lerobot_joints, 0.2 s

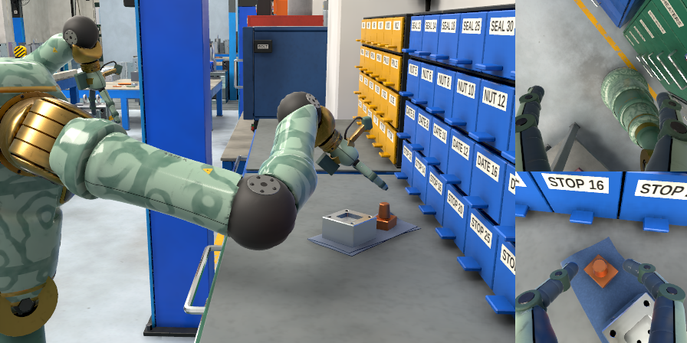R joints 59 61 -43 109 -147 90 -26, 478 -339 81, 63 -42 -65, -55 -84 0, 34, tips 0 -23 96, 0 22 97. L joints 85 66 -46 133 -82 115 -26, 299 221 143, 25 5 -97, 1 -100 -5, 83, tips 0 50 96, 0 -49 97. Torso joints 440. Camera -250 -854 324, 65 72 -25, 74 -67 0
{"right_j1.pos": 59.0, "right_j2.pos": 61.3, "right_j3.pos": -43.5, "right_j4.pos": 108.9, "right_j5.pos": -146.6, "right_j6.pos": 90.4, "right_j7.pos": -26.0, "right_grip.pos": 41, "right_thumb_x.pos": 0.0, "right_thumb_y.pos": -23.1, "right_thumb_z.pos": 96.2, "right_index_x.pos": 0.0, "right_index_y.pos": 21.9, "right_index_z.pos": 96.8, "left_j1.pos": 85.2, "left_j2.pos": 66.4, "left_j3.pos": -46.3, "left_j4.pos": 132.8, "left_j5.pos": -81.9, "left_j6.pos": 115.4, "left_j7.pos": -25.9, "left_grip.pos": 100, "left_thumb_x.pos": 0.0, "left_thumb_y.pos": 49.7, "left_thumb_z.pos": 96.4, "left_index_x.pos": 0.0, "left_index_y.pos": -49.3, "left_index_z.pos": 96.7, "t1.pos": 439.6}

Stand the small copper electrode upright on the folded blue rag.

{"right_j1.pos": 62.4, "right_j2.pos": 63.8, "right_j3.pos": -40.5, "right_j4.pos": 113.2, "right_j5.pos": -137.5, "right_j6.pos": 95.1, "right_j7.pos": -30.4, "right_grip.pos": 41, "right_thumb_x.pos": 0.0, "right_thumb_y.pos": -22.9, "right_thumb_z.pos": 96.2, "right_index_x.pos": 0.0, "right_index_y.pos": 22.0, "right_index_z.pos": 96.7, "left_j1.pos": 85.2, "left_j2.pos": 66.4, "left_j3.pos": -46.3, "left_j4.pos": 132.8, "left_j5.pos": -81.9, "left_j6.pos": 115.4, "left_j7.pos": -25.9, "left_grip.pos": 100, "left_thumb_x.pos": 0.0, "left_thumb_y.pos": 49.7, "left_thumb_z.pos": 96.4, "left_index_x.pos": 0.0, "left_index_y.pos": -49.3, "left_index_z.pos": 96.7, "t1.pos": 439.6}
